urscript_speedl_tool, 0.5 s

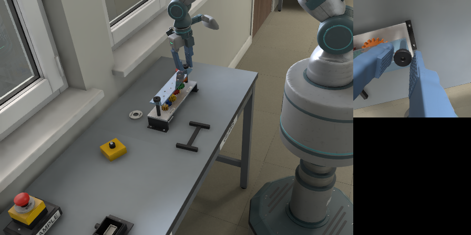R -8 727 1291, 7 100 5, 82 -9 56, 31. Base. Camera 858, -5 61 79, 100 8 0

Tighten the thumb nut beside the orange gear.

speedl(in_tool([0.004, -0.003, -0.001, 0.02, 0.03, -0.30]), a=5)
rq_move(255)
set_base([0.000, 0.000, 0.000])
